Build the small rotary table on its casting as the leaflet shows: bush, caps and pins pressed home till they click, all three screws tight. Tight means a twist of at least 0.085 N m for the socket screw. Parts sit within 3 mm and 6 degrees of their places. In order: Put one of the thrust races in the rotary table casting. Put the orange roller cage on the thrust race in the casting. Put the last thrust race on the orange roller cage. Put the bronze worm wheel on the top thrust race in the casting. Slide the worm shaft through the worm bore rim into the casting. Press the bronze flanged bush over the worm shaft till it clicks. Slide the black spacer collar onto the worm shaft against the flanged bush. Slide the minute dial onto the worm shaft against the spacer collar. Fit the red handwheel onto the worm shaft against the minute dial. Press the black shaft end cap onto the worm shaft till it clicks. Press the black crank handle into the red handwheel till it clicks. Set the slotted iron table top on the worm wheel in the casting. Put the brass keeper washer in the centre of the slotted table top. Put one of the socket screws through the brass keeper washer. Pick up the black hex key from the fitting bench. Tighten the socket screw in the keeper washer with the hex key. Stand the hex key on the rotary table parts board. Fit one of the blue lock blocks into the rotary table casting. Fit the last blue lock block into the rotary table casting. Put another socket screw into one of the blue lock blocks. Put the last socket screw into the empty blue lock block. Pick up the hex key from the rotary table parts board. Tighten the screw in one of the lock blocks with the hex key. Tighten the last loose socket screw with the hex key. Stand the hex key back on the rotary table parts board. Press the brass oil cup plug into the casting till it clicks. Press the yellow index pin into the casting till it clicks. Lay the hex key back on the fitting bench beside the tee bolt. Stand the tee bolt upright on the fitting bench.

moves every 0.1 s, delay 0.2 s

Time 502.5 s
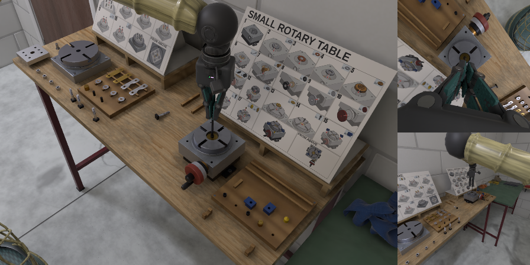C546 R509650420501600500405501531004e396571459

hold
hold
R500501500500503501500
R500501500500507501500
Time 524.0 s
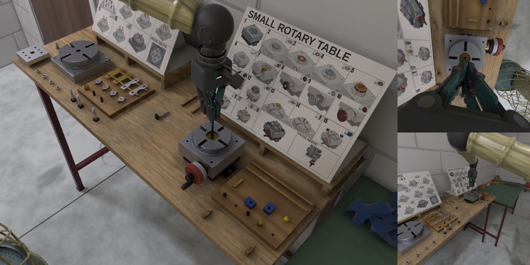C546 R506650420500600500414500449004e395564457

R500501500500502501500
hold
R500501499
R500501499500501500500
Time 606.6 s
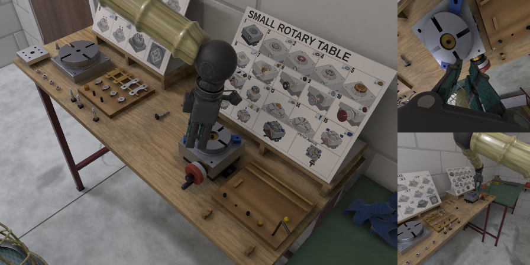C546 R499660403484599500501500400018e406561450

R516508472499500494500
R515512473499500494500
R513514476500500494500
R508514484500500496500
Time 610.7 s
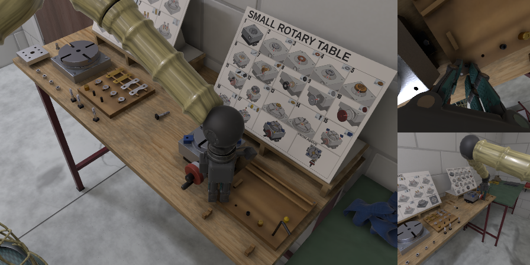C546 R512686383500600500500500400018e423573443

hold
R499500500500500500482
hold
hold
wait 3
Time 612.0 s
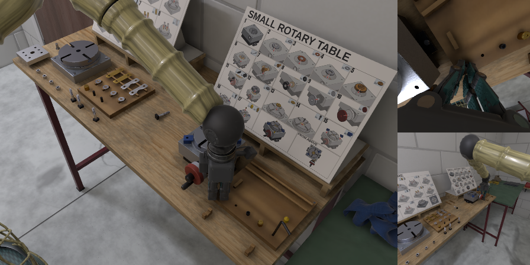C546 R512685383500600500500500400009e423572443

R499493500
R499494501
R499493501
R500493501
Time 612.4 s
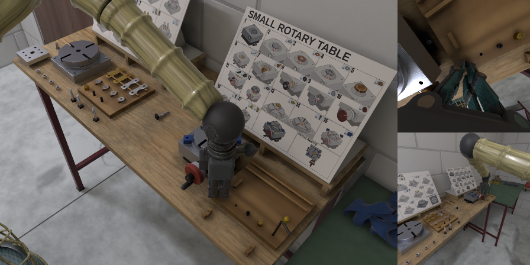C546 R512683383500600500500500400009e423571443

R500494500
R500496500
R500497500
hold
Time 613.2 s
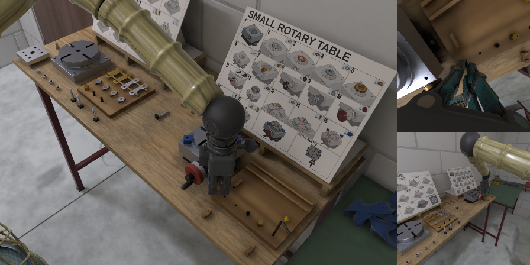C546 R512679383499600500500500400009e422569443

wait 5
R500498500
R500496500
R500493500
R500490499
R501486498
R501484499
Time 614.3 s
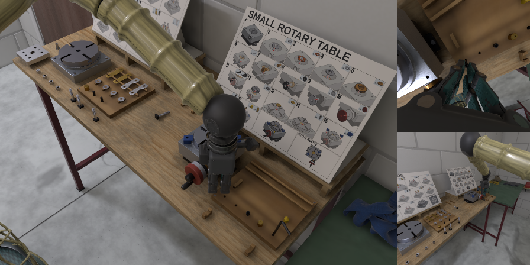C546 R512678383499600500500500400009e421568443

R501483499
R501482499
R501481500
R500482501
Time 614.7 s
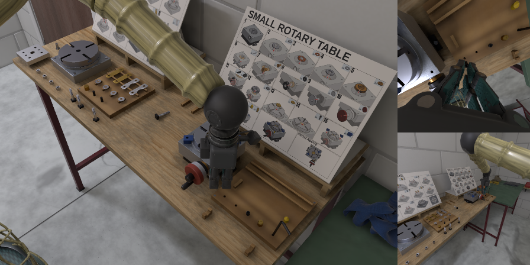C546 R512672382500600500500500400009e420565442

R499483504
R498483509
R496485515
R494488518
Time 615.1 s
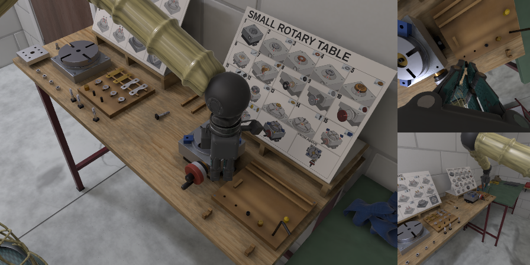C546 R513664383500600500500500400009e418561442

R492492521
R491494522
R490496523
R489497523
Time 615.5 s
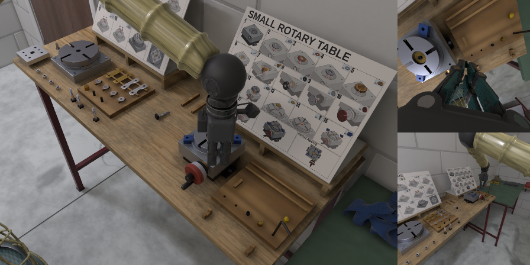C546 R510659390500600500500500400009e412559445

R487499522
R485500520
R485501519e481504512
R485501519
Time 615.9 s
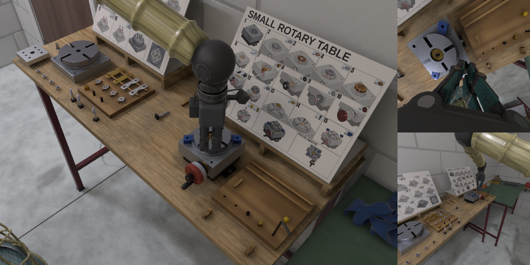C546 R505658400500600500500500400009e404559450

R485502519
R485502518e484491504
R487501515e489482497
R490500512e492478493
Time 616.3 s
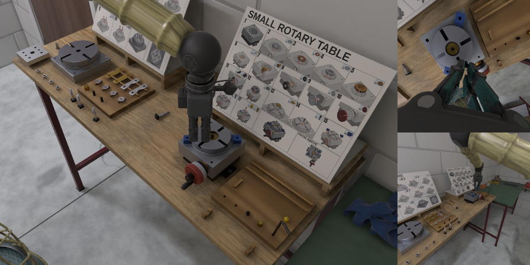C546 R499658409500600500500500400009e396560455

R494500508e496483493
R496500506e498487494
hold
R499500501
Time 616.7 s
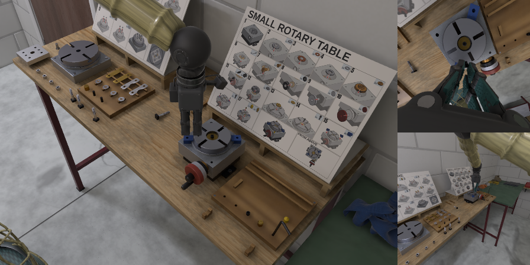C546 R495659414500600500500500400009e392553453

hold
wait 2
R500499499
hold
hold
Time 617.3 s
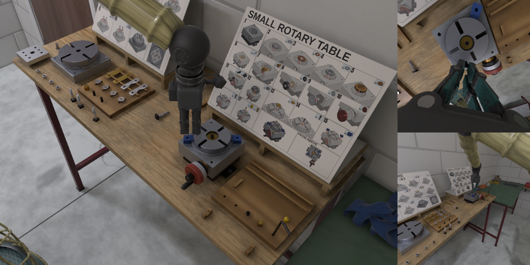C546 R494659415499600500500500400009e392551453

hold
R499500500e500494497
R497500501e500490494
R495500502e498488494
R494500503e498489494
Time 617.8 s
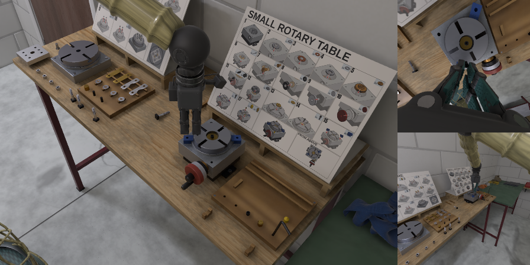C546 R494659414500600500500500400009e392550452

R493500503e497488494
R491501503e496488494
R491500503e496488494
R491500503501500500500e496488494
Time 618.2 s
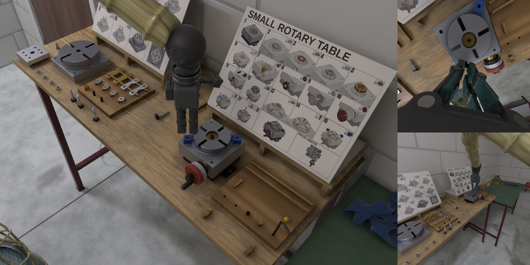C546 R492659416500600500500500400009e391545449

R493502502e498489494
R495504502e501490493
R497504501e503491493
R498505501e504492492
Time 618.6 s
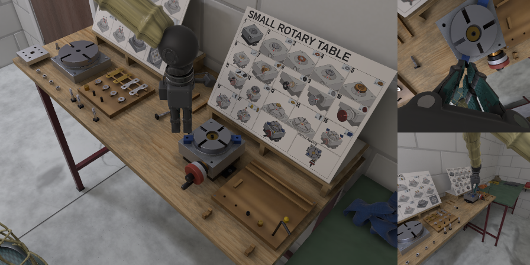C546 R488660417500600501500501400009e390540447

R499504500e505493492
R500504500e505493492
R500504500e506492491
Re505493492
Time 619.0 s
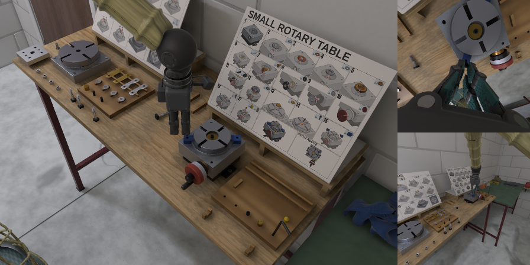C546 R487662417500600501500501400009e392537443

R499502500
hold
R500501501
R500500501
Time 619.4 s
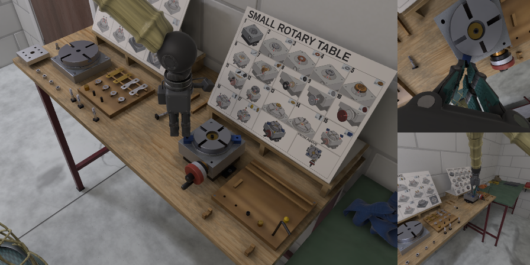C546 R487663417500600501500501400009e394534440

hold
hold
hold
hold
hold
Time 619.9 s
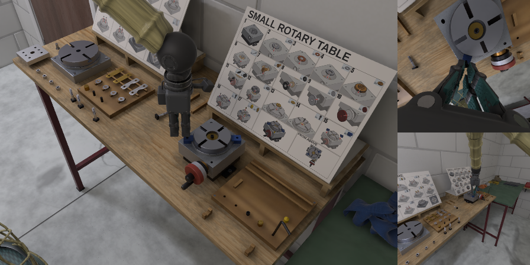C546 R487664417500600501500501400009e394534441

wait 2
R500500500
R501501500
hold
R500501500
R499501500
R499501500
R500501500
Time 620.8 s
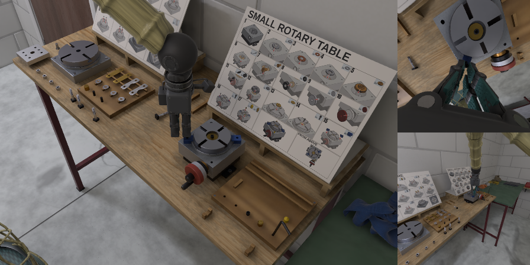C546 R488664417500600501500501400009e394535441

R500501500
R500501500
R499501500
hold
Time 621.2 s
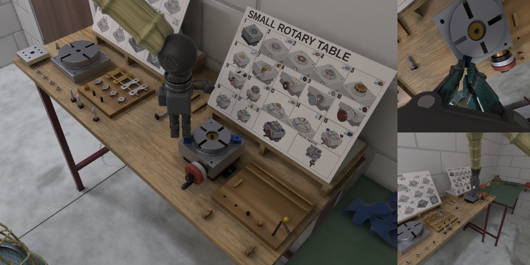C546 R488665417500600501500501400009e394535441

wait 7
R500500500
hold
R499501500
R499502500
R499502500
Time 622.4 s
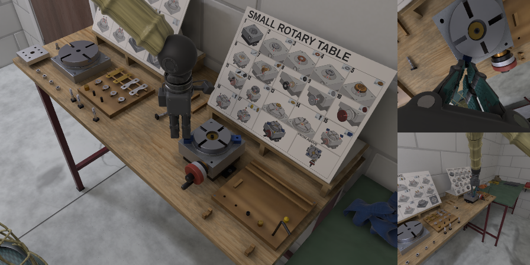C546 R488665417500600501500501400009e395535441

R500503500
R500503500
R499502501
R499502501
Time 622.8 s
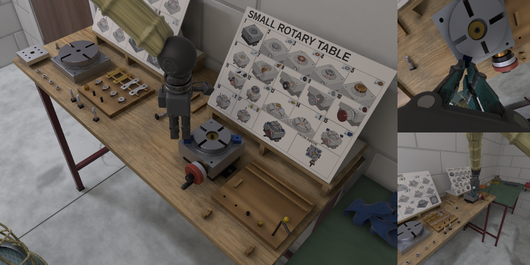C546 R487666417500600501500501400009e395536441

R499502500
hold
R500501500
hold
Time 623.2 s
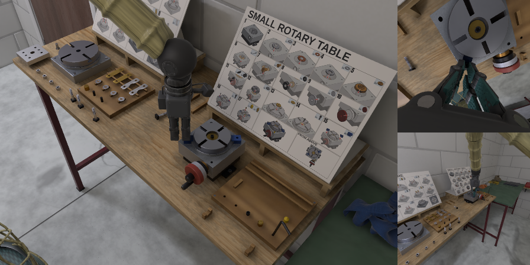C546 R487668417500600501500501400009e396536441

hold
hold
hold
hold
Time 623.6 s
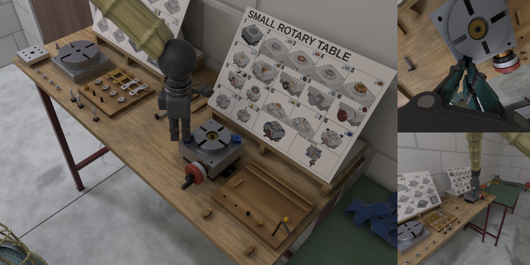C546 R487668417500600501500501400009e396536441

hold
hold
R500500501
hold
hold
R500501501
hold
R500502501
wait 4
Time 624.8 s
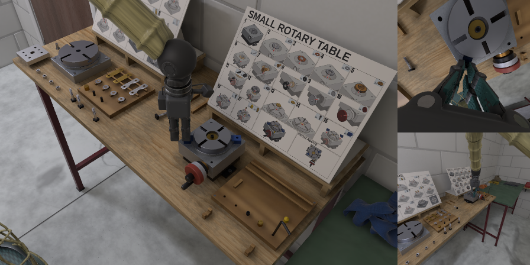C546 R487668417500600501500501400009e396536441

hold
hold
hold
R500501501
hold
R500500501
hold
R500499501
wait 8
R500498501
hold
R500497501
hold
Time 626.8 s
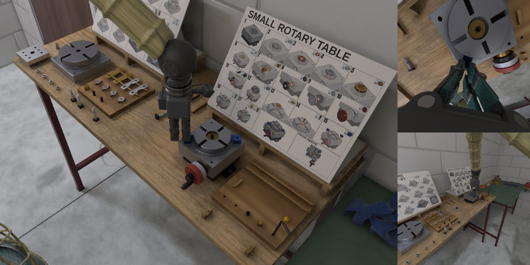C546 R487668417499600501500501400009e396536441

hold
hold
hold
hold
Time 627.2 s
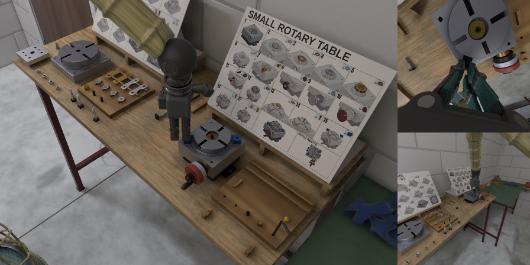C546 R487667417499600501500501400009e395536441

R500500499
hold
R500500499
hold
hold
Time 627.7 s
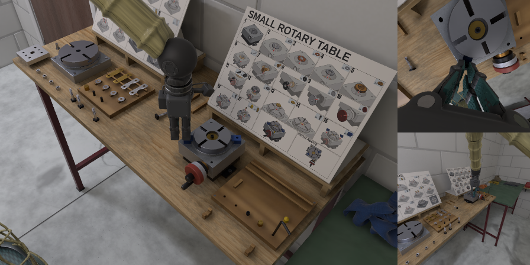C546 R487667417500600501500501400009e395536441

R499501500
R499502500
R500502500
hold
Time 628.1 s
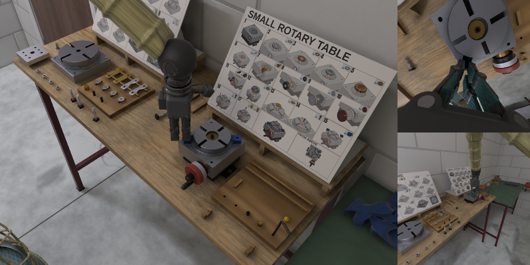C546 R487668417500600501500501400009e396536441

R499501501
hold
hold
R500501500
hold
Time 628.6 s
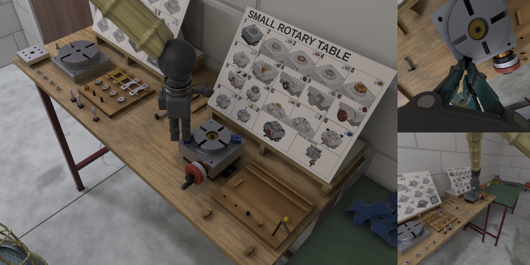C546 R487668417500600501500501400009e396536441

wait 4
R500501500500501500500
R500501501500503500500
R499501501500506500500
R499501502500509500500
R500501502500511500500
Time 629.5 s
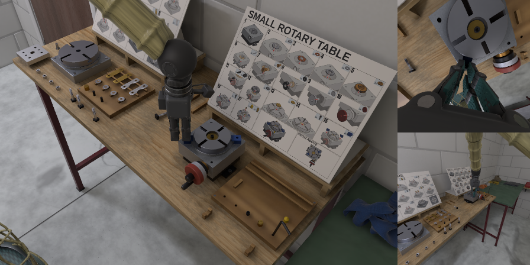C546 R487668417500600501497501400009e395537441

R500501502500511500500
R500501502500511500500e499504503
R500501502500512500500
R500501502500512500500e502498498
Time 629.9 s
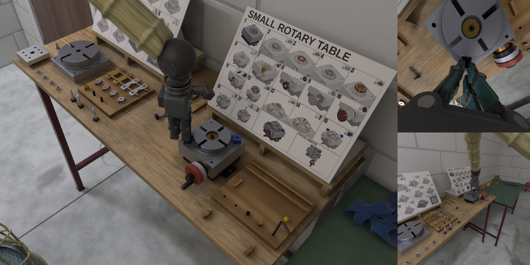C546 R487668418500600501481501402009e394539444

R500501502500512500500e505492493
R500501502500512500500
R500501502500512500500
R500501502500511500500
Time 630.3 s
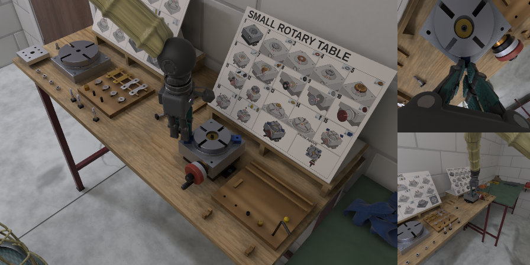C546 R488668418501600501464501407009e394538443

R500501502501510501500e501503501
R500501501501507501500e503498496
R500501501500504500500e503495494
R499501501500502500500
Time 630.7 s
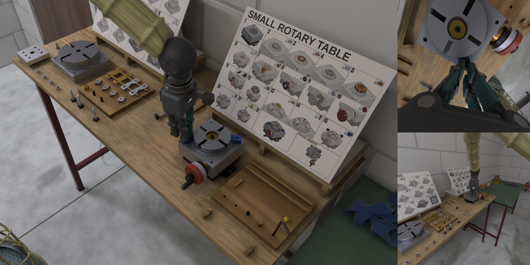C546 R488668419500600501449501414009e394540445

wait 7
R499500501
hold
hold
R499500501500500500514
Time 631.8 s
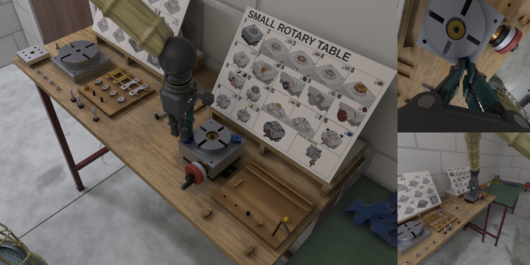C546 R488668419501600500447501415009e394538443

R499500501500500500505
hold
R500499499
hold
R500499499
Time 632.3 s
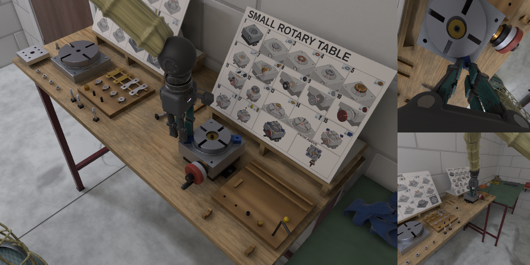C546 R488668420501600500447501415014e394538443

hold
R500500500
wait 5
R499500501
hold
hold
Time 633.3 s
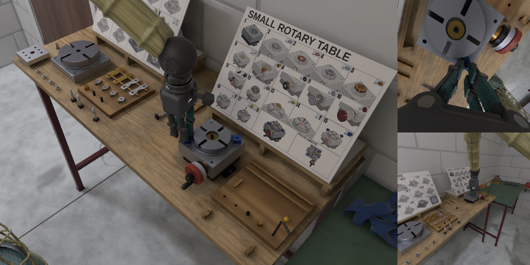C546 R488668419501600500447501415014e394538443

hold
R500498500
R500496500
R500493500
R500491500
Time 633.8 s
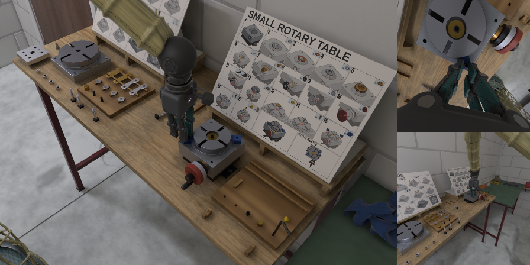C546 R488668419501600500447501415014e394538443

R500488499
R501487498500498500503
R505488492500493500500
R510491486500488501500
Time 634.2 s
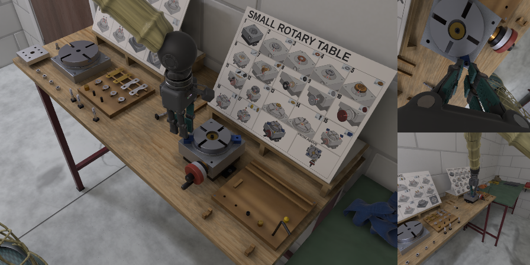C546 R488664419501600501447501415014e392537443

R514496481500485501500
R516498479500482500500e522489478
R515499480500482500500
R514498479500482500500
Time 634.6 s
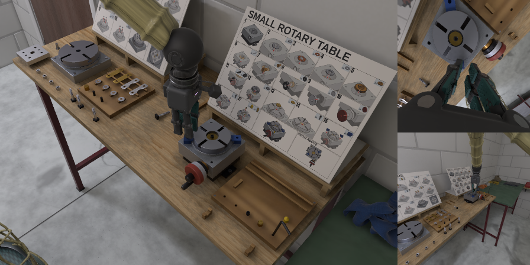C546 R492660414500600501462500408017e397533438

R515499478500482500500
R515498479500482500500
R515498478500482499500
R515498478499482499500
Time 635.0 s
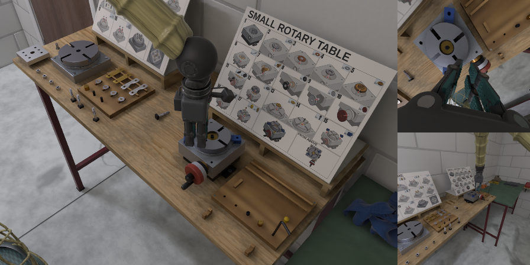C546 R499660404499600501488501401017e406529428

R514499479499482500500e519494476
R514500480500482500500
R514501481500482500500
R513502482500482500500
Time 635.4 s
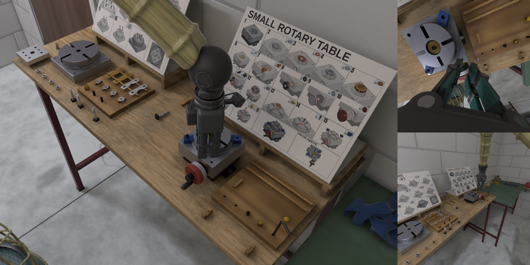C546 R505659395500600500516500401017e414527418

R512503484500482499500
R513503484500482499500e514502484
R513504483500482500500e513507491
R513504482500482500500
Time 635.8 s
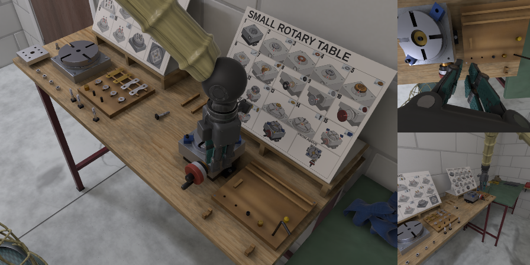C546 R512660387500600500543500410017e422525408

R513504482500482500500e513506489
R512504482500482500500e512508494
R512504483500482499500
R513504484500482499500e513506488
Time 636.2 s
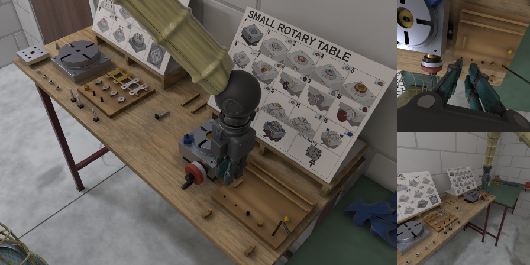C546 R518662379499600500566501425017e428528403

R513505482500482500500e512510495
R512506483500482500500e512512497
R511509485500484500500e512512497
R509512487500487500500
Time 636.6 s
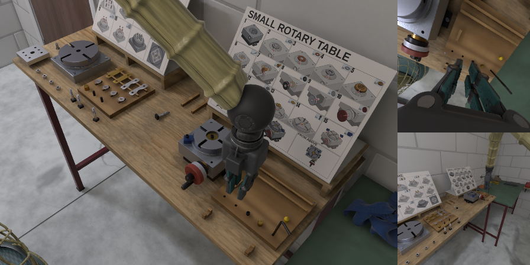C546 R523664371499600500584501446017e434531399

R506513491500491499500
R503514495500495499500
R501514498
R500514500499499500500
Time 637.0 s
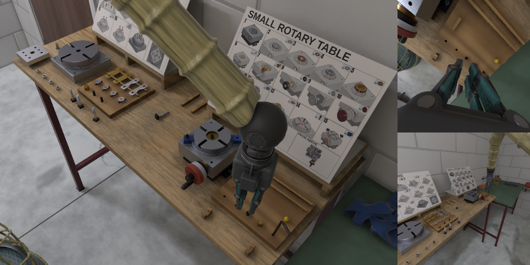C546 R528670366499600500593501464017e439536395

R500515501
R500515500
R499513499
R499511500
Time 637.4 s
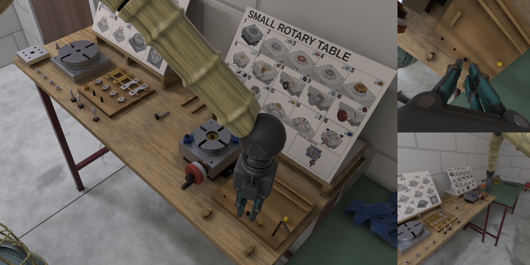C546 R528676366499600500594500466017e442540395

R499508501
R500504501
hold
R499500500
